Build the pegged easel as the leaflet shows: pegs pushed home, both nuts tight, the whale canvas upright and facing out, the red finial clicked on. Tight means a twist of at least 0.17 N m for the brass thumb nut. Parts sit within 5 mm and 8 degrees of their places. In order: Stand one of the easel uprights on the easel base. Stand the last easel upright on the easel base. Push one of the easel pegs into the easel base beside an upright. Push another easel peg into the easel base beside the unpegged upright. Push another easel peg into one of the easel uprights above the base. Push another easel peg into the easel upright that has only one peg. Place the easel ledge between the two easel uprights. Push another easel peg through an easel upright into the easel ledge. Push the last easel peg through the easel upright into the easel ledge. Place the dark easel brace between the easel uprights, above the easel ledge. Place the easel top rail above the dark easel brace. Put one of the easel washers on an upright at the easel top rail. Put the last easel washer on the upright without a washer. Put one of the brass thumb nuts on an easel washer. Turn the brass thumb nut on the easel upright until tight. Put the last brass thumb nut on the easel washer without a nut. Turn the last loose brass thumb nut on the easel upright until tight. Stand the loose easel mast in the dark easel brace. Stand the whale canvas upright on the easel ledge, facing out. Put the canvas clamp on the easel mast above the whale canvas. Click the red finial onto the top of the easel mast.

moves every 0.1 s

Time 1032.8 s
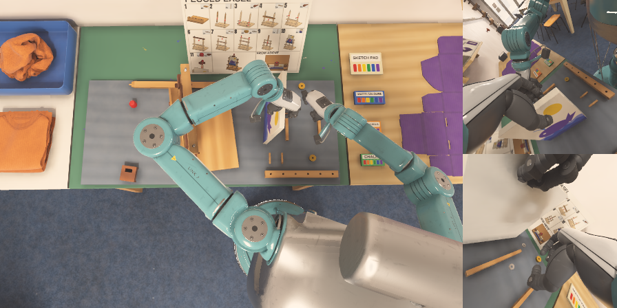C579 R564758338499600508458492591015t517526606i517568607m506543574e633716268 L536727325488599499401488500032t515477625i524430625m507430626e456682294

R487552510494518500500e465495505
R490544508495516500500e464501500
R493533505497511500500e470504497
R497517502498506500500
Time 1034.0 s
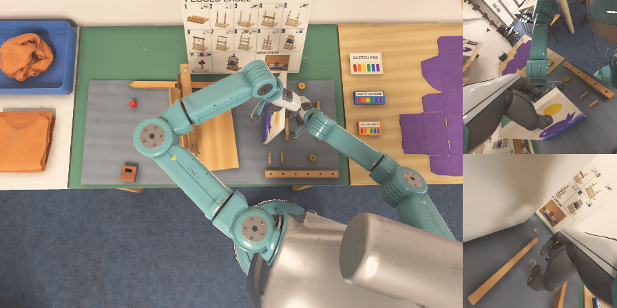C579 R560782341500600500481500598015t517526606i517568607m506543574e617718268 L536727325488599499401488500032t515477625i524430625m507430626e456682294

R500512500
R500512500
R500508500
R500504500
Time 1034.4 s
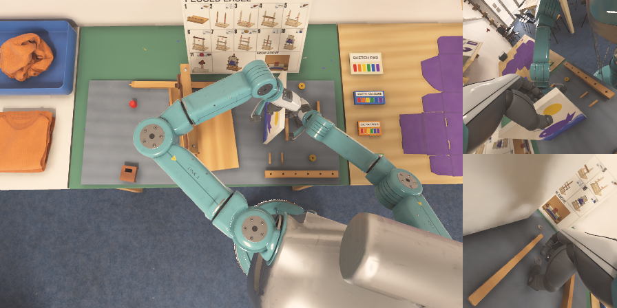C579 R560786341500600501481500598015t517526606i517568607m506543574e615719267 L535727325488599499401488500032t515477625i524430625m507430626e456682294

R500502499i500500501
Rt501501501i500499501
Rt501504501i500496501
hold
Rt501504500i501496500
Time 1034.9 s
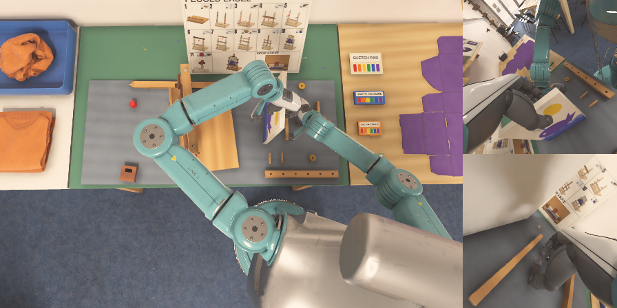C579 R560786341500600501481499598011t517528606i517565607m506543574e615719267 L536727325488599499401488500032t515477625i524430625m507430626e456682294

Ri500495500
Rt500502500
Rt500502500i500496500 L500500500
Rt500503500i500496500
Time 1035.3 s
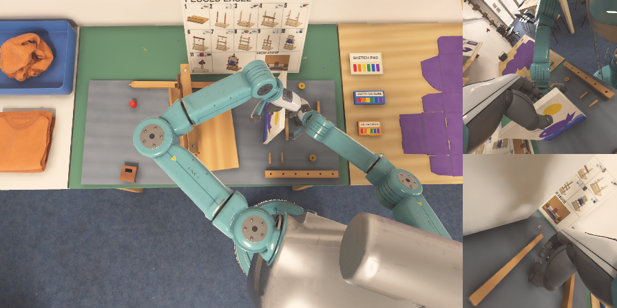C579 R560786341500600501481499598006t517531606i518561607m506543574e615719267 L536727325488599499401488500032t515477625i524430625m507430626e456682294

R500501500t500503500i500496500
R500497499t500503500i500496501
R500494499t500499500i500499500
R501491500t501502498i501498498m500500498
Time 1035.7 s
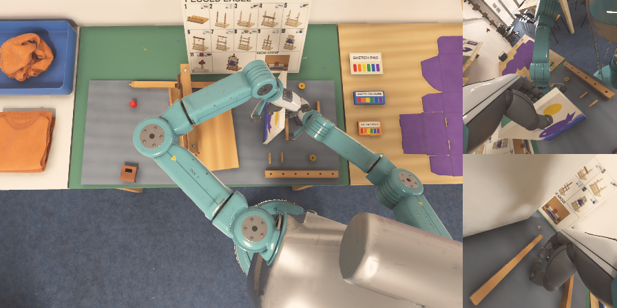C579 R560785341500600501481499598004t517532607i518559609m506543574e616719267 L536727325488599499401488500032t515477625i524430625m507430626e456682294

R501489500m500500497
R500486501t500503499i500498499m500500497
R499486501m500500497
R500491500m500500497
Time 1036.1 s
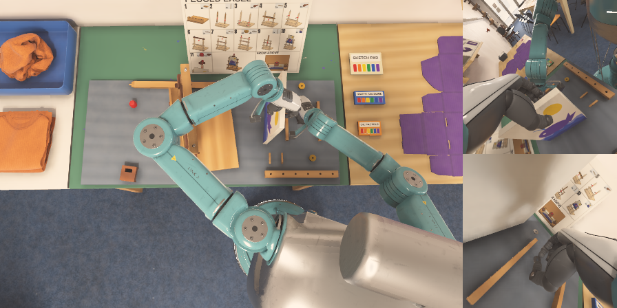C579 R560780341500600501481499598004t518533606i518560608m506544571e618718268 L536727325488599499401488500032t515477625i524430625m507430626e456682294

Rm500500497
hold
hold
R513498495500499500500
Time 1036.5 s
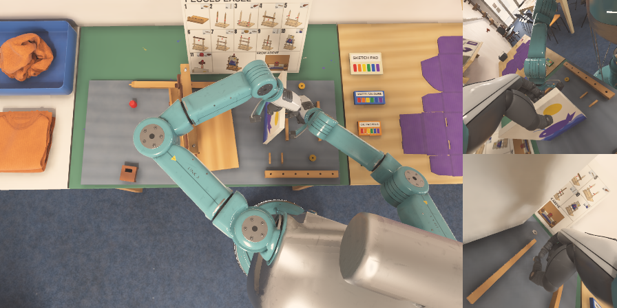C579 R560779341500600500481500598004t518533606i518560608m506544568e619718268 L536727325488599499401488500032t515477625i524430625m507430626e456682294

R528495489500498500500e540504499
R541493483499497500500e554503496
R545491480499496500500e557502492 L502500500500500501500
R546490478499497500500i501497498e556500487 L510502499500503507500
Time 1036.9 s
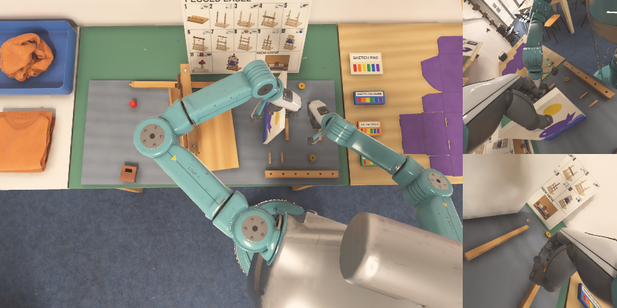C579 R574776334500600500477500597004t518533606i518560608m506544568e638719266 L536727325488599499401488500032t515477625i524430625m507430626e456682294

R546490477499497500500i501496498m500500499e554498484 L520504498501505513500
R547490476499497500500t500503499m500501498e551495481 L529505498501505517500e541493534
R547490475499497500500e549493478 L532506498501504518500
R546489475499497500500t500504498m500501498e547491476 L534508498502502518500
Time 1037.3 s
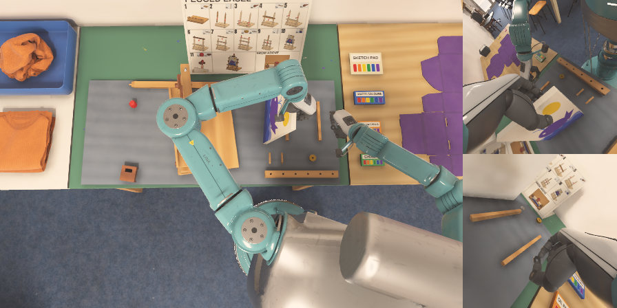C579 R594772325500600500473500596004t518533607i518559608m506544567e660718258 L545729324467594501406467506032t515477625i524430625m507430626e471680306

R545489474499497500500m500500498e545489473 L536512498502501518500
R545489474499497499500 L537514498501500519500
R545489474499497500500 L537515497501500519500
R545489473500497500500 L535519497502500518500
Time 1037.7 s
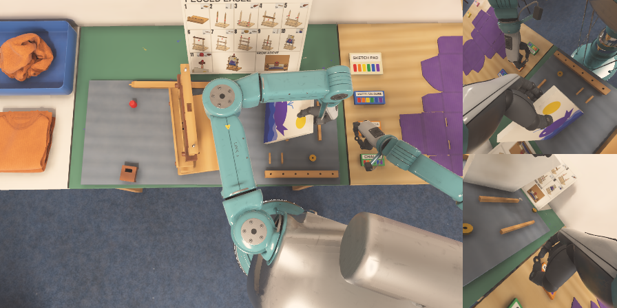C579 R612767314500600500469500595004t518533607i518559608m506544565e678713246 L559734324442582503419442506032t515477625i524430625m507430626e497679316

R544488473500497500500 L533521497502500517500
R544489473499497500500 L531524498501500514500
R544489474499497500500e529476460 L528526498501500509500m499500500
R544488474500497500500e526474458 L525529498501501505500
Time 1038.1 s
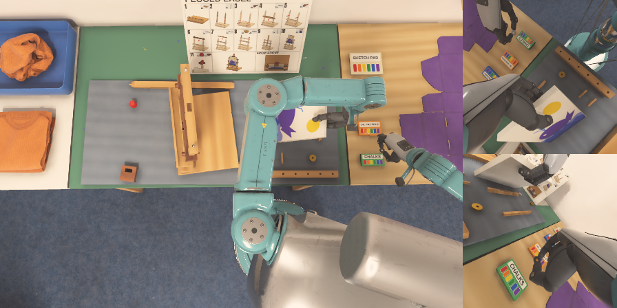C579 R631762302500600500465500593004t518533607i518559608m506544565e691705229 L572744323427568504432427505032t515477625i524430625m507430626e521683317

R542489475 L523530498
R536491479500499501500 L520532499
R528493484500499501500 L517532499e519515493
R516496491499499500500 L513531499m500500499
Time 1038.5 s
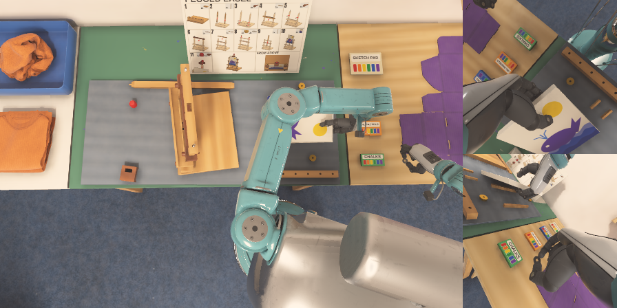C579 R646758293499600501462499593004t518533607i518559608m506544565e698697213 L580757322425566504434425505033t515477625i524430625m506429626e532690314

R506499497 L510528500
L508526500
L507524500
L505521499m501501500
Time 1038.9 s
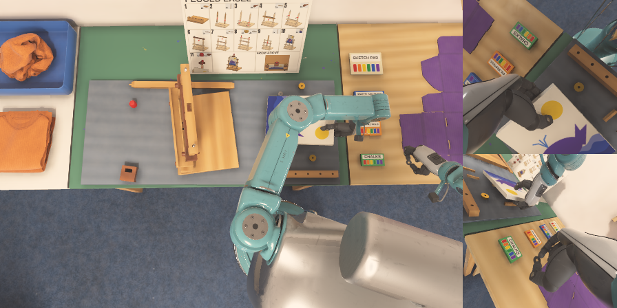C579 R647758292500600500462500592004t518533607i518559608m506544565e698696212 L584767322426567505434425505033t515477625i524430625m506429625e538696311

L504518499
L502515500
L502513500
L502512500
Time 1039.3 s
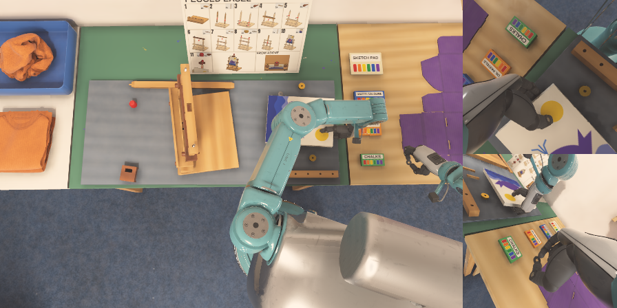C579 R647758292500600500462500592004t518533607i518559608m506544565e698696212 L585774322426567505433426505032t515477625i524430625m507430625e540700309

L503511500
L508507499
L514503499m499499501
L518501499m499496501
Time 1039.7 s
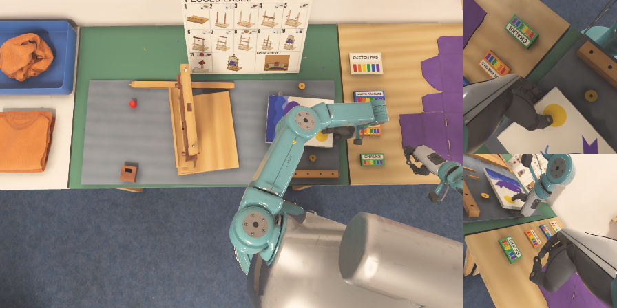C579 R647758292500600500462500592004t518533607i518559608m506544565e698696212 L588777321426567505433426505030t515477625i524430625m507434624e544702306

L518499499m499494502e517508488
L513490499m500493502e508505493
L506480499m500494501e500496501
L502473500m501500500
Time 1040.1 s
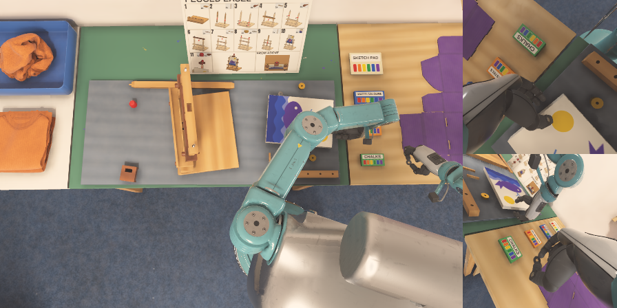C579 R647758292500600500462500592004t518533607i518559608m506544565e698696212 L594775321426567505433426505033t515477625i524430625m506428626e548703304

L501475500
L500484500
hold
hold
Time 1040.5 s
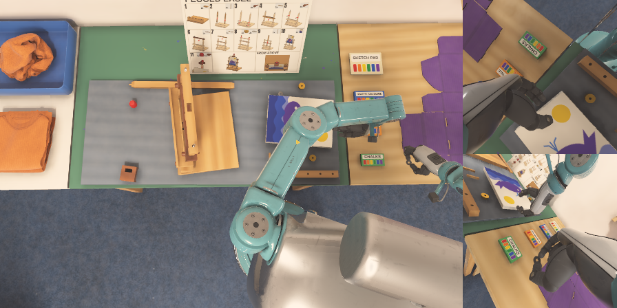C579 R647758292500600500462500592004t518533607i518559608m506544565e698696212 L594766321426567505433426505033t515477625i524430625m507429626e547700306

hold
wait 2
L500501499
hold
hold
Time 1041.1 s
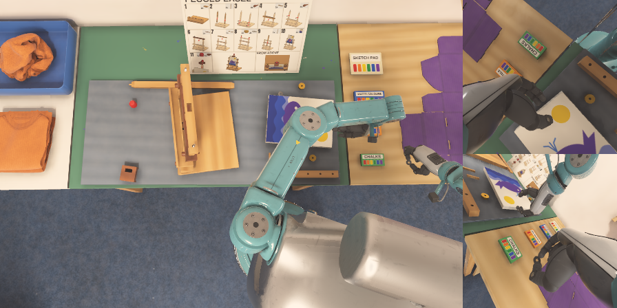C579 R647758292500600500462500592004t518533607i518559608m506544565e698696212 L594767321426567505433426505033t515477625i524430625m507429626e547700306

hold
R508490506500505500500 L498484503501497495500
R516479513500510500500 L494467507502494490500
R521470517500514500500 L487455513503492487500
